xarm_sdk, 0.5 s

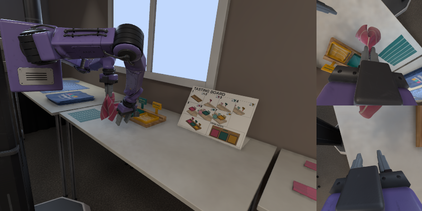R 406 -101 94, -12 40 -91, 96 29 1, 45. L 381 65 207, 1 0 -100, -69 72 0, 8. Base. Camera 87 -959 473, 51 81 -29, 85 -51 8
right.set_servo_cartesian([405.5, -101.0, 94.1, 179.6, -24.3, 107.3])
right.set_gripper_position(409)
left.set_servo_cartesian([380.5, 64.8, 207.4, -179.7, 0.2, -136.0])
left.set_gripper_position(70)
base.move(0.0, 0.0, 0.0)

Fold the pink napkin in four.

right.set_servo_cartesian([411.9, -92.3, 90.2, 179.9, -32.2, 107.2])
right.set_gripper_position(377)
left.set_servo_cartesian([380.3, 68.5, 209.7, -180.2, 0.2, -117.5])
left.set_gripper_position(66)
